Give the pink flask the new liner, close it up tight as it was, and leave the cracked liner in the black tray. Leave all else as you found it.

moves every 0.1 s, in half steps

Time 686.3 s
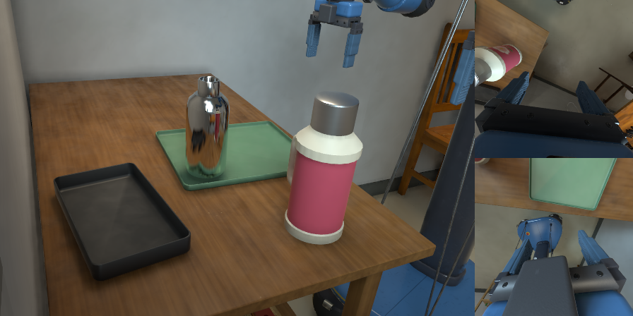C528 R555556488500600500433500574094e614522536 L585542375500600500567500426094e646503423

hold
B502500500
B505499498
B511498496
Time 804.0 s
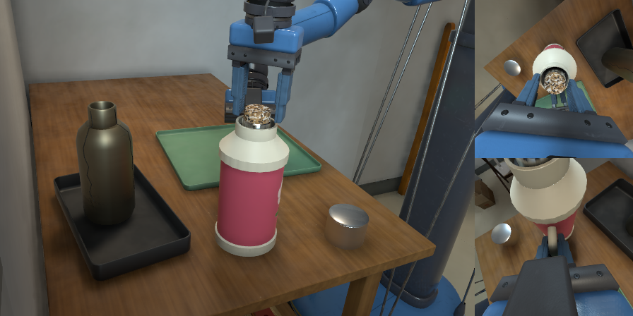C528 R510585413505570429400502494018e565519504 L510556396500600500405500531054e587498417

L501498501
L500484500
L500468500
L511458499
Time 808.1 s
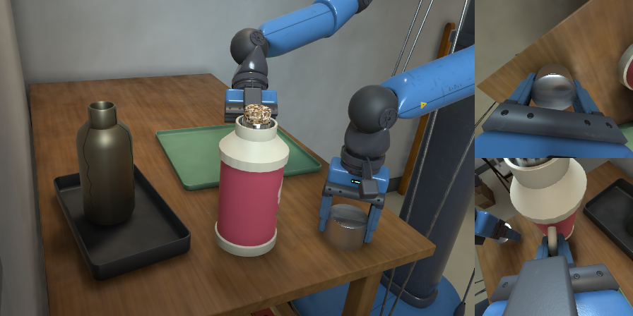C528 R510585413506571429400502494018e565519504 L554610399500600500405500531070e622519424

L501464501
L499436501
L494414500
L490402499
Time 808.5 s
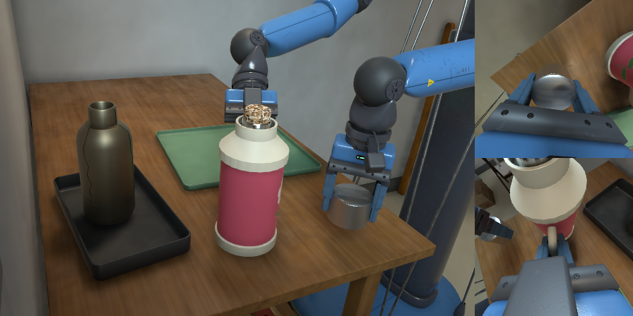C528 R510585413506571429400502494018e565519504 L553597399499600500405499531070e627520426

L487398499
L481400497
L477402496
L469406496
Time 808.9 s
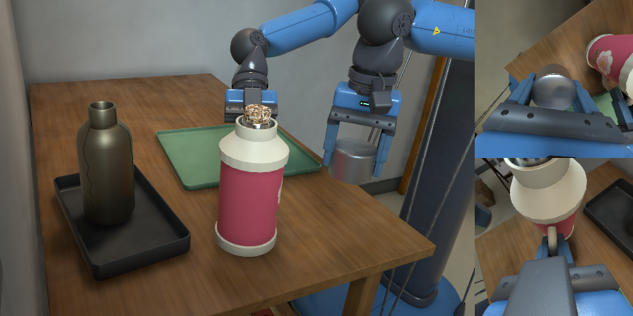C528 R510585413506571429400502494018e565519504 L549575399499600500405499531070e625519425

L459410498
L452414500
L445420499
L435428496
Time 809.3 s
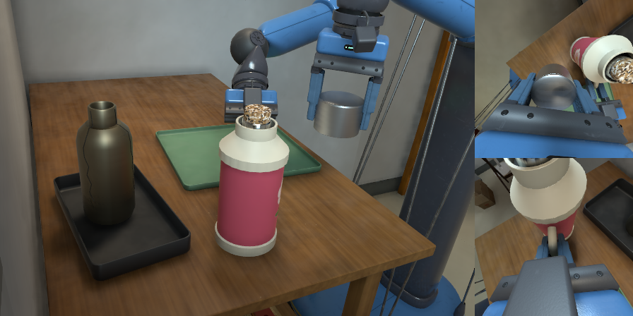C528 R510585413506571429400502494018e565519504 L539556399500600500405500531070e613515422

L426436493
L416448490
L410464484
L416490490
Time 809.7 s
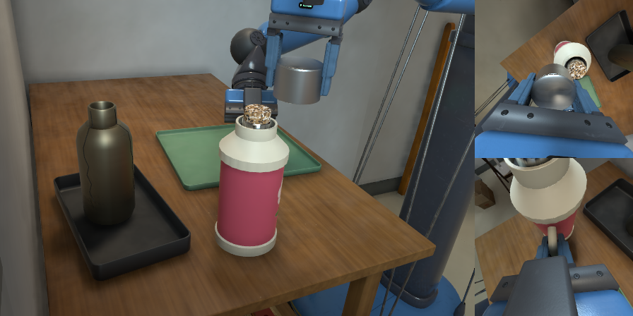C528 R510585413506571429400502494018e565519504 L521544396500600500405500531070e595505418

L430516497
L456538501
L479548503
L495540503
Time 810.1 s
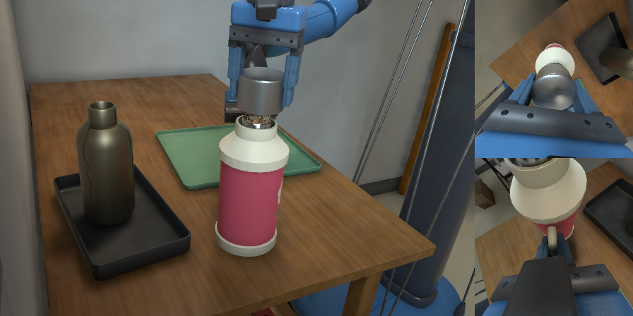C528 R510585413506571429400502494018e565519504 L510551396500600500405500531070e587498417

L500522503
L501510501
hold
hold
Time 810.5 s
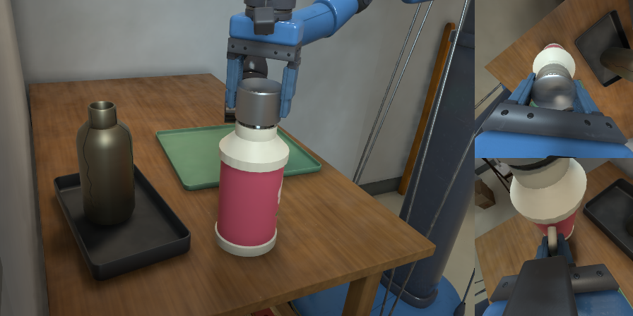C528 R510585413506571429400502494018e565519504 L510554396500600500405500531070e587498417

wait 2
L499500499
hold
L499504499
L499508499
